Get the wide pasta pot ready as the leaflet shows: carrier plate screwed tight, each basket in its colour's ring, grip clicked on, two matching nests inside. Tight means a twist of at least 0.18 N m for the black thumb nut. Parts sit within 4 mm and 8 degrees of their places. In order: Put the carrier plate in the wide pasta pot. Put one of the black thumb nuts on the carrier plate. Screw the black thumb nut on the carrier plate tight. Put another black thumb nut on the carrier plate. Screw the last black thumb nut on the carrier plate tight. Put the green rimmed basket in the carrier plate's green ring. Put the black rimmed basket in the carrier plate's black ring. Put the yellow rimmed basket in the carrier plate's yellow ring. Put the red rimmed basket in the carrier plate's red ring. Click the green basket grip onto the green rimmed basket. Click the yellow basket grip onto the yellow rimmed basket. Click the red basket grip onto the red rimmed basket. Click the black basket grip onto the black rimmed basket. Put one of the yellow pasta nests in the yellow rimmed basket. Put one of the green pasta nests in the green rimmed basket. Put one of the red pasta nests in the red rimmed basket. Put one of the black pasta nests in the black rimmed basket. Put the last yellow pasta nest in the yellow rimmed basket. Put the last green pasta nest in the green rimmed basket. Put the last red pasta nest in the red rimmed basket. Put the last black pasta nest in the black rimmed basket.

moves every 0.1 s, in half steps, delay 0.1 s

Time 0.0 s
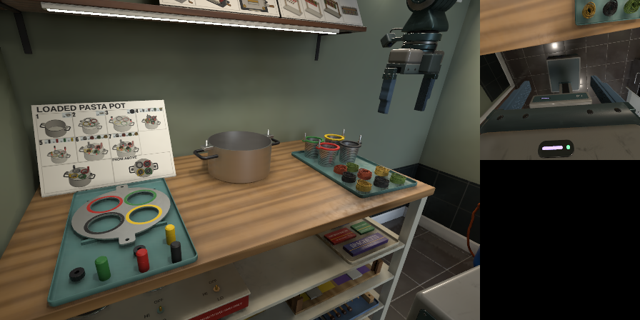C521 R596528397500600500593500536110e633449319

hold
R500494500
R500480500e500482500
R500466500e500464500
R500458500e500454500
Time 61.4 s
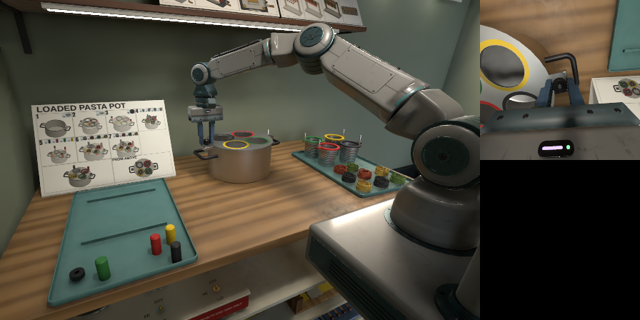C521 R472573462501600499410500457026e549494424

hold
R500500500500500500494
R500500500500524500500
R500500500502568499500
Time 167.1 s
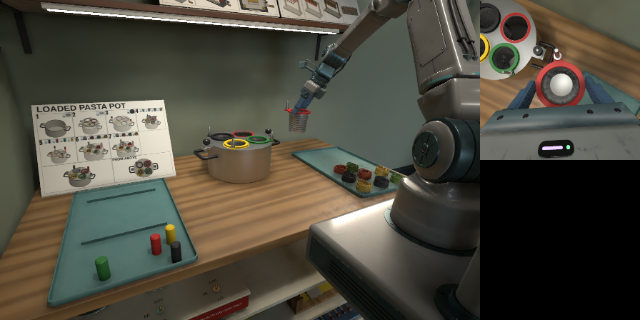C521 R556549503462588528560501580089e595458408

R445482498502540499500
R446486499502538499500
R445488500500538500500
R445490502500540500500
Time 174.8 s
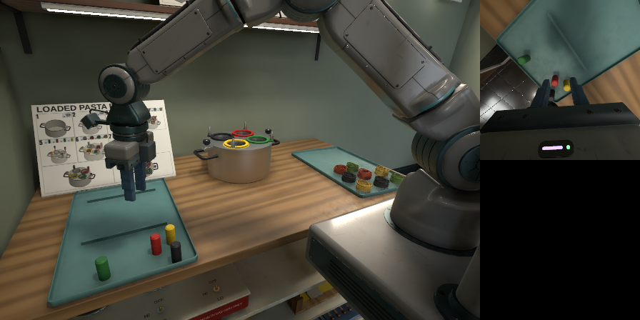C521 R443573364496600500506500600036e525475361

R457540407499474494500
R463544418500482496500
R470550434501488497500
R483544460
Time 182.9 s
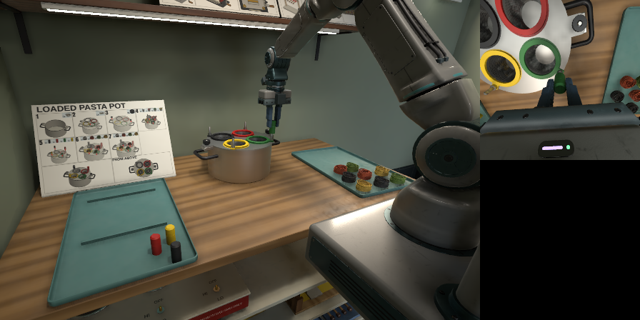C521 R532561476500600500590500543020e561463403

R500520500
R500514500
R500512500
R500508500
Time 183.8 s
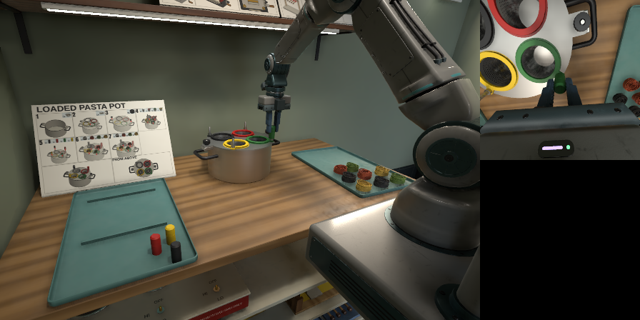C521 R532565477500600500590500543020e561464404

R500494500
R500490500
hold
hold
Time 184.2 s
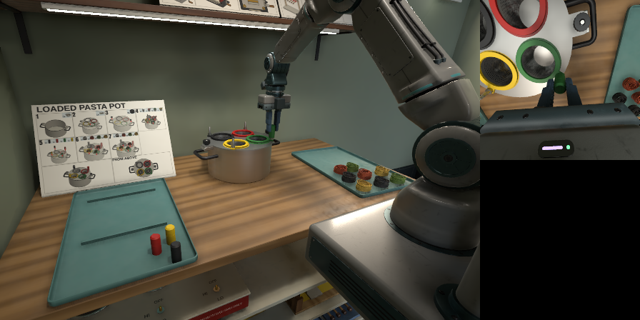C521 R532563477500600500590500543020e561464404

hold
R501500502
R501502502
R501504502
R501506502
hold
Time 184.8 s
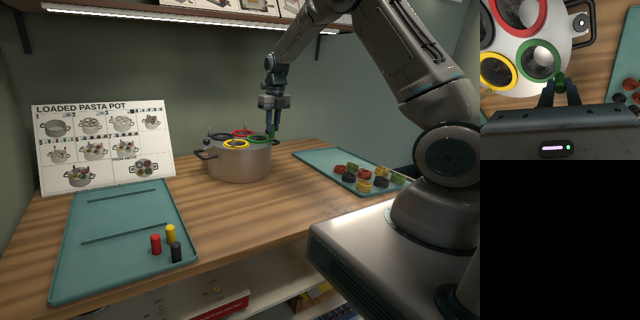C521 R532564477500600500590500543020e561464404

R500502500
hold
hold
R500500500500500500518
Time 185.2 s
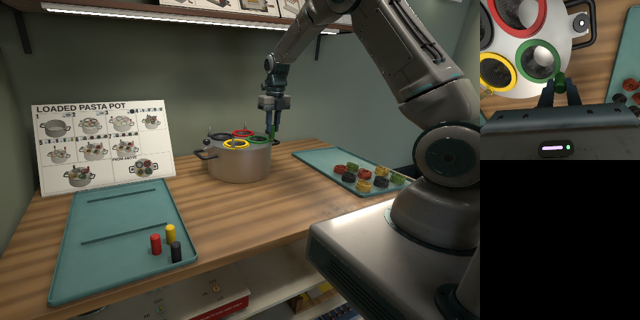C521 R532564477500600500590500543020e561464405

hold
hold
hold
R502490499
R502472499
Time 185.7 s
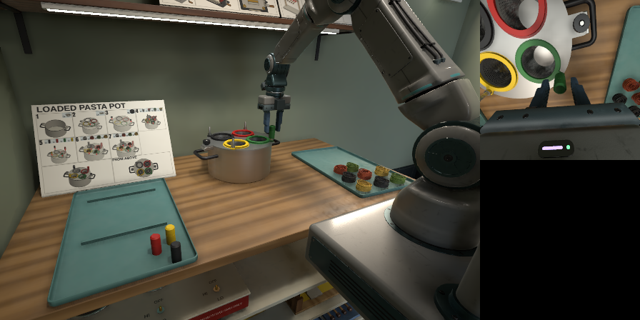C521 R532564477500600500590500543038e561464404

R489454483500498500500
R471446454500494500500
R452454428500488500503
R442472413500482500500
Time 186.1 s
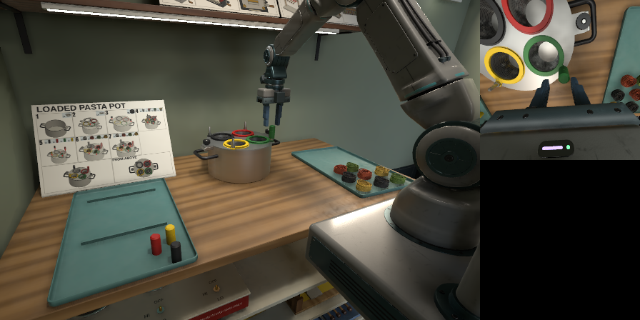C521 R528555471500600500589500545038e562459397

R438490410500476500496
R438500408500470500500
R437504406500466500500
R439508405499466498500
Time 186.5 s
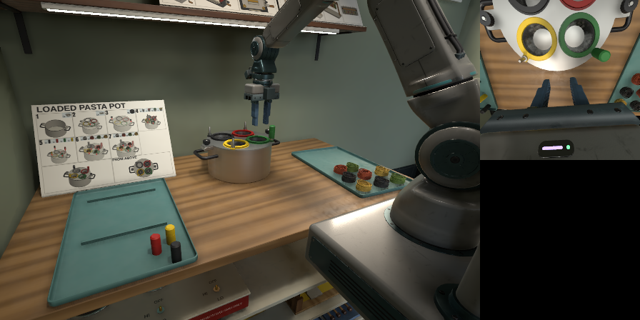C521 R515553452499600501579500561036e562454387

R438510408497466499500
R438512408498466501500
R437514406500466500500
R437516406500464500500
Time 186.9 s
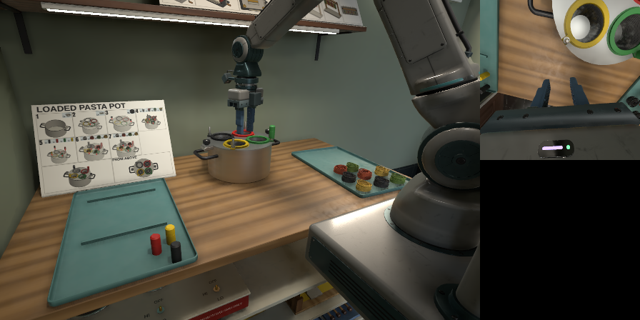C521 R503555433500600500562500579036e559453381

R436520409500464500500
R437524411498466501500
R438526410498466501500e467510474
R439526407500464500500e465514473
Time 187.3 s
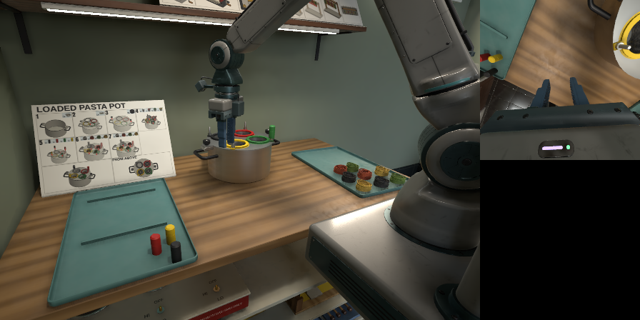C521 R489560414500600500540500592036e553454376

R439530407500464500500
R441534411500466500500
R443538414500466500500
R443542414500466500500
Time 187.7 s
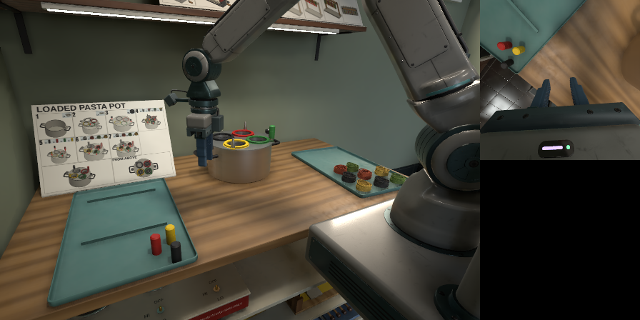C521 R477566395500600500516500599036e545459371

R444548416499468503500
R448556421499474503500
R455560431500480500500
R467560450500488500500
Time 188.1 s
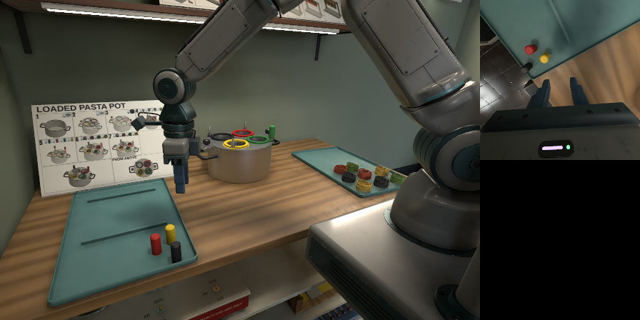C521 R466577378500600500495500600036e534466368

R478552468
R489536487
R496520497
R501508502
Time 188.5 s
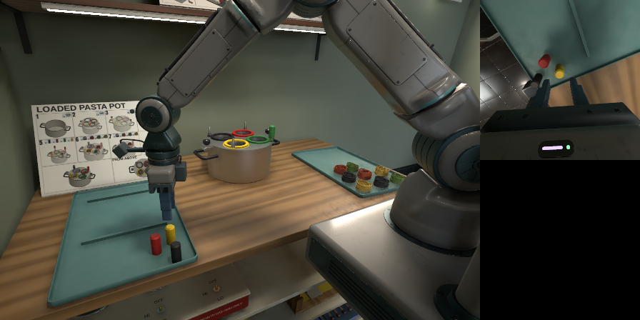C521 R462587372500600500491500600036e529471367

R503502501500498500500
hold
hold
R499514498
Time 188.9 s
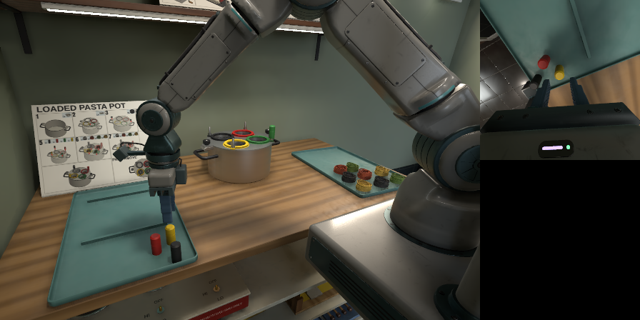C521 R462587372500600500490500600036e529471367

R499528498
R497540499
R498544501
R500540500
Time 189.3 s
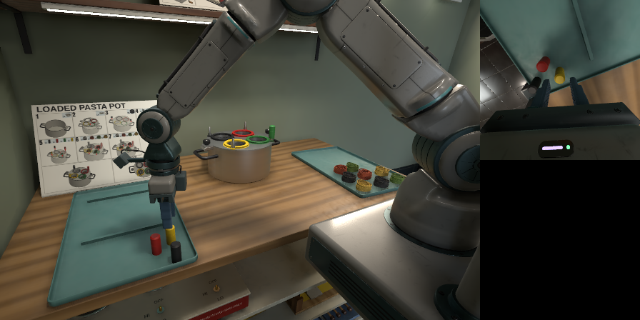C521 R461593372500600500490500600036e526475367

R502530499
R502522499
R503516501
R501510502
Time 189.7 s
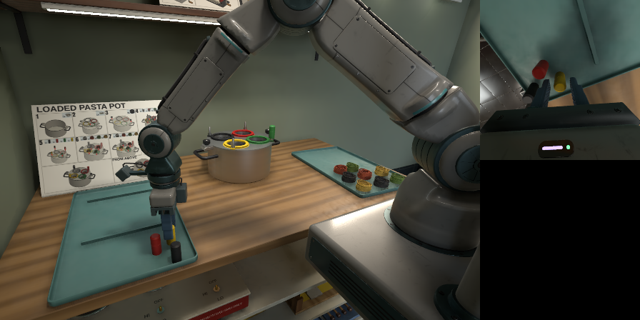C521 R462600372500600500490500600036e523478367

hold
hold
hold
R500500500500500500464
hold
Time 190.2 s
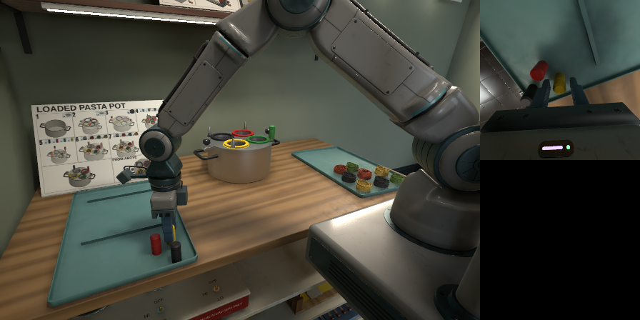C521 R462600372500600500490500600036e523478368

hold
hold
R500488500
R501470502
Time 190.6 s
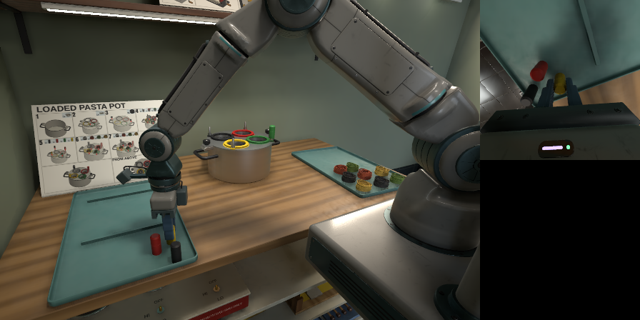C521 R461600372500600500490500600021e523478367

R509450518500504500500
R521432543500510500500
R530426567500518500500
R535428581500526500500
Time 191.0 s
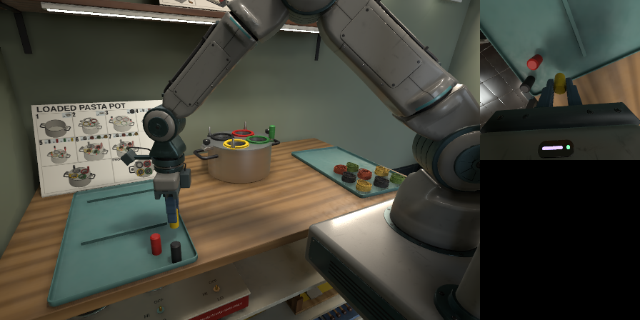C521 R465587380499600500497500600021e531470370

R537434585500534500500
R538438588500536500500
R540440587499536498500
R540442587499536498500
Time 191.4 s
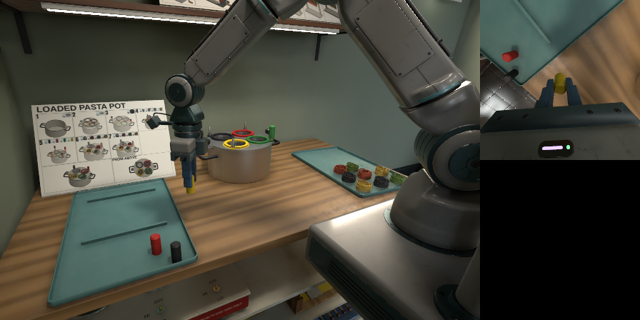C521 R473574398500600500522500598021e540463375

R539444585500536500500
R539446590500536500500
R540450592500536500500
R540452596500536500500
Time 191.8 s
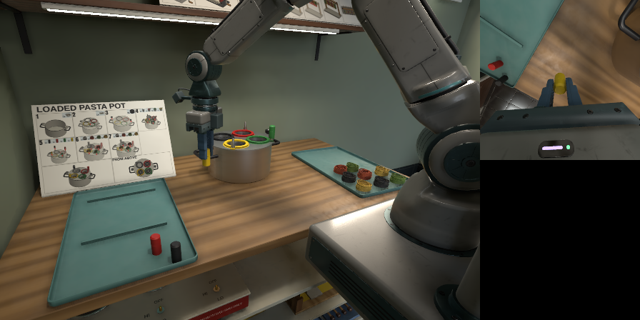C521 R481563416499600500546500589021e548459379

R540456596500536500500
R541456598500538500500
R543462597502536499500
R543468597502530499500e506506526
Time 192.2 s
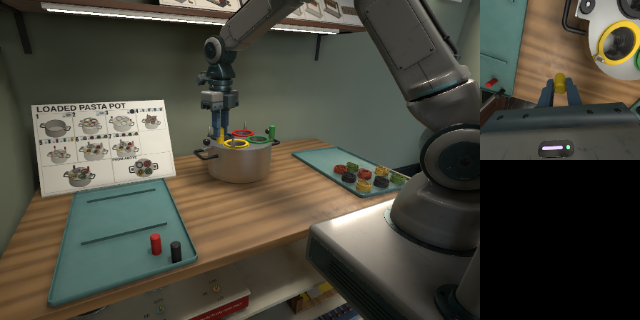C521 R489554436500600500568500573021e551459385

R540484587500522500500e501512529
R533502573500514500500
R522516549
R510522524
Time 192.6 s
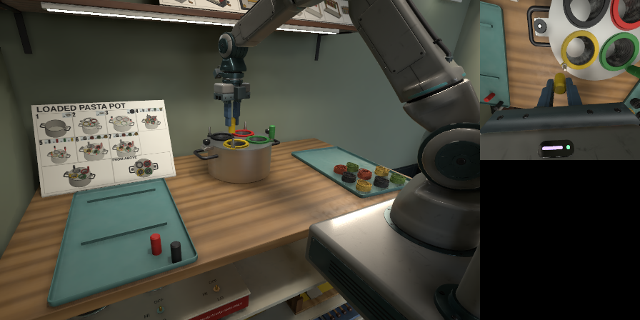C521 R496553452500600500576500565021e551462391

R503520505500500500500
hold
hold
hold
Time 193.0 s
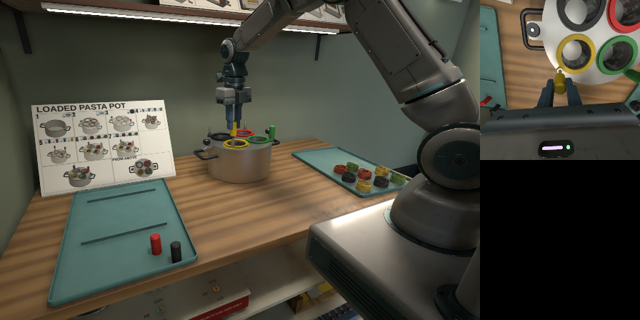C521 R496556452500600500576500565021e551463392

R500504500
R500508500
R501510502
R503510501
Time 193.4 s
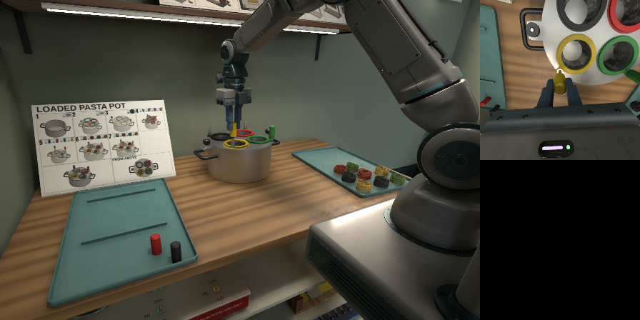C521 R496557453500600500576500565021e550463392

R503510501
R500510500
R500508500
R500506500
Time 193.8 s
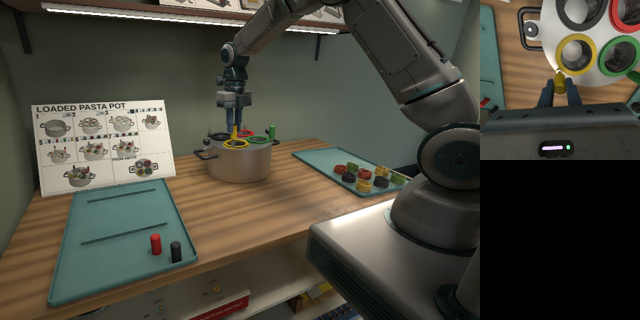C521 R497559453500600500576500565021e550463393

R500504500
hold
hold
hold
hold
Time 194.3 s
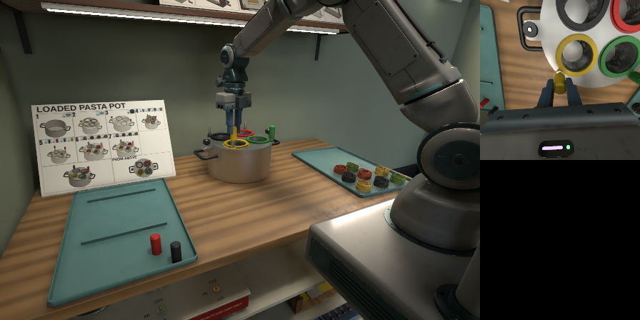C521 R496560453500600500576500565021e550464393

R500510500
R500520500
R499524498
R500518500
R500514500
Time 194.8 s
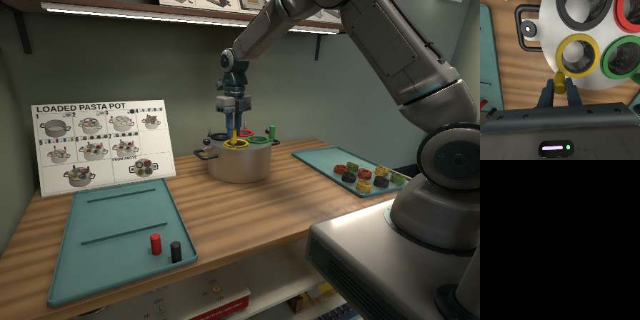C521 R496563452500600500576500565021e549465394

R502512499
R500510500
R500508500
R500508500
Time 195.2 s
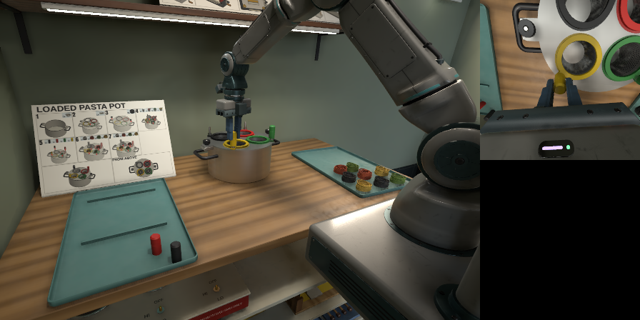C521 R496565452500600500576500565021e548465394

hold
R500504500
R500498500
R500494500
R502490499
R502490499
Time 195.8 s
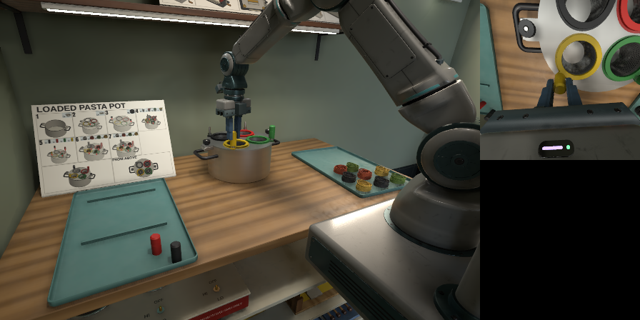C521 R496564452500600500576500565021e549465394

hold
hold
hold
R500502500
R501506502
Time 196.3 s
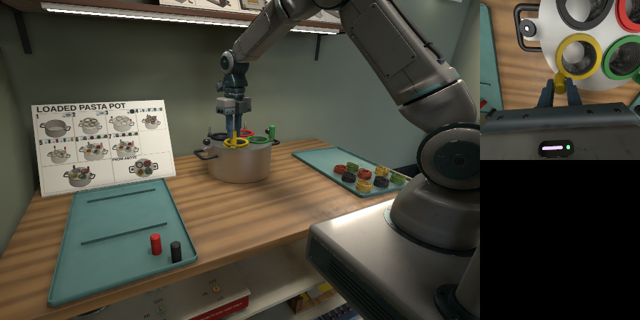C521 R496563452500600500576500565021e549465394

R501506502
R502504499
R502502499
R500502500
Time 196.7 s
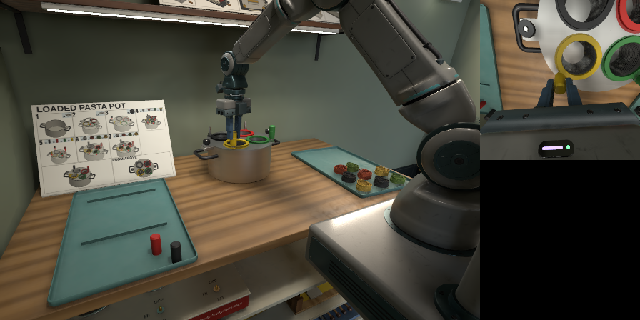C521 R497565452500600500576500565021e549465394

hold
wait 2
R499500498
hold
hold
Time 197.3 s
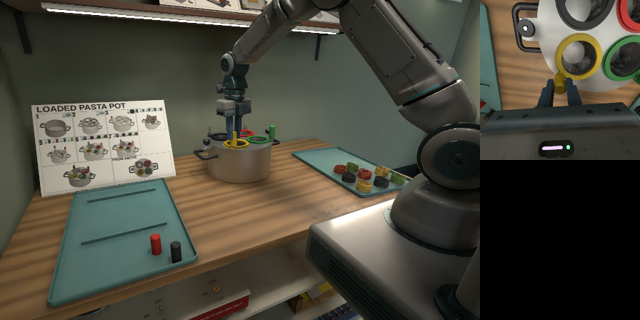C521 R496565452500600500576500565021e548465394

R499500498
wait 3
R500502500500500500517
hold
hold
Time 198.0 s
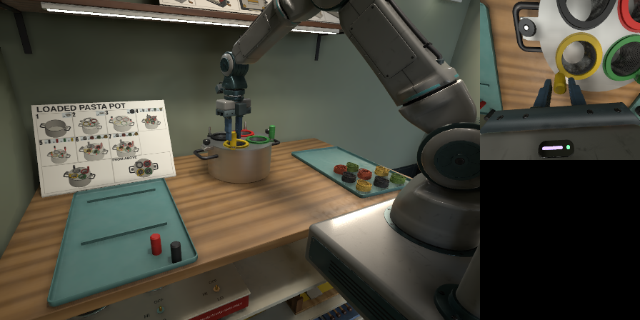C521 R496565452500600500576500565038e548465394

hold
R502490499
R500472500
R496454487
R486442462501498502500
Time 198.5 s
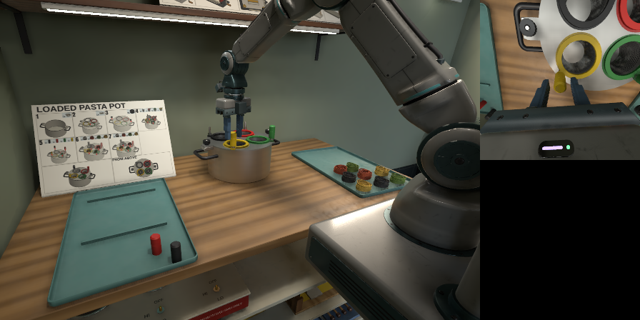C521 R496561452500600500576500565038e550463392

R474450433503490501503
R466472412504484503500
R459496402504478505495
R459510402504474505500
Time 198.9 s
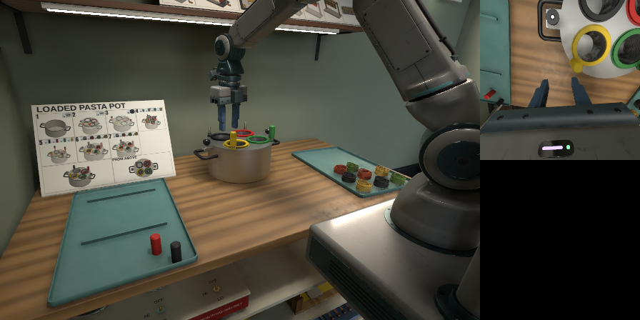C521 R491554437498600502571500571039e552457382

R459516402504474505500
R459520402503474505500
R460526404503472505500
R460528404503472507500
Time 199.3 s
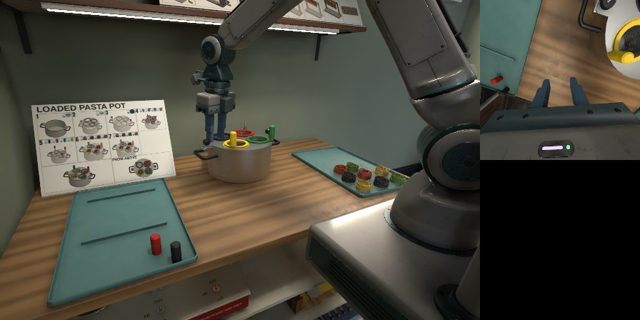C521 R482557417494600504556500583036e552455375

R460532404503474507500
R460534404503474507500
R461538406503472505500
R462540407501472506500
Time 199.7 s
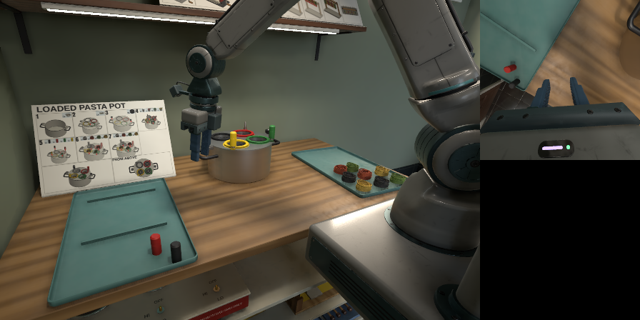C521 R474564397488599505538500592036e549456369

R463542409502472508500
R463544409502474508500
R461548410501474506500
R458554414501476506500
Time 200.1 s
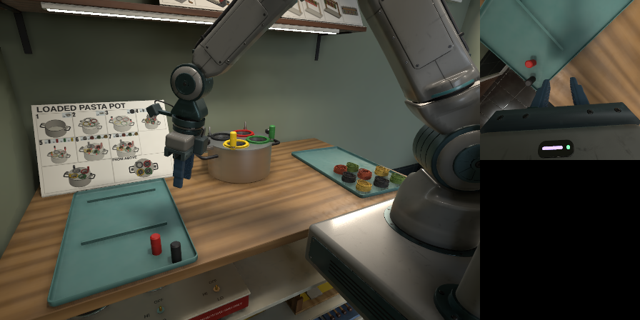C521 R466573378482598504520500598036e542459365

R462556427501482506500
R471552445500490504500
R481544465499496503500
R488532484498498501500
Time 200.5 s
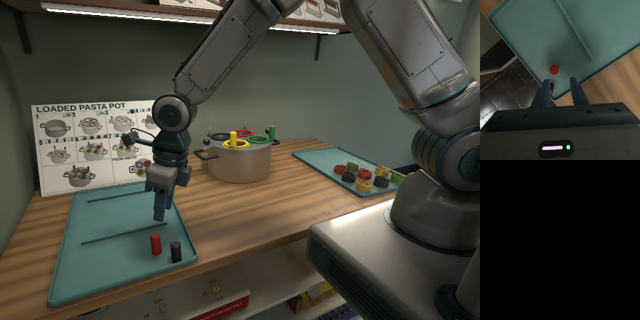C521 R459584364479598502509500600036e534466361

R494520496
hold
hold
hold
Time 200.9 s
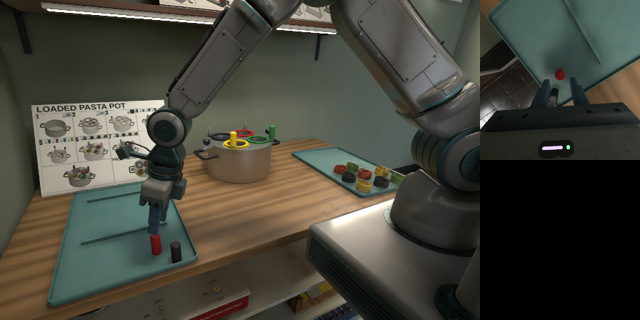C521 R457588363479598501508501600036e532467361

R501500497
hold
R500506500
R496520502
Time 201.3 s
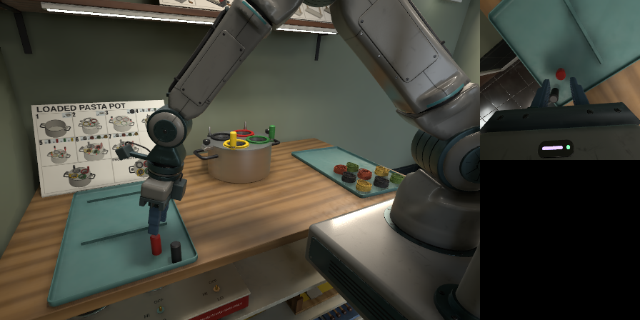C521 R457588363479598501508501600036e532468361

R492534502
R489542501
R490540503
R494534501
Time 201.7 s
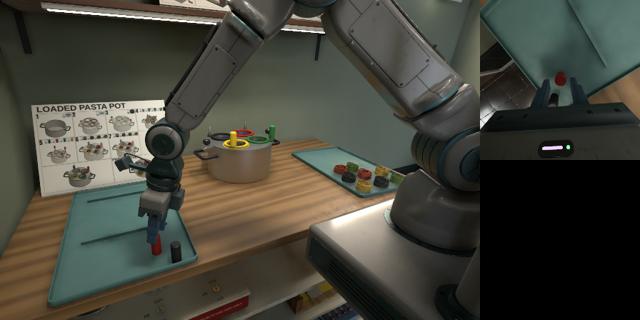C521 R456596363479598501508501600036e527473361

R496526500
R496520500
R498514501
hold
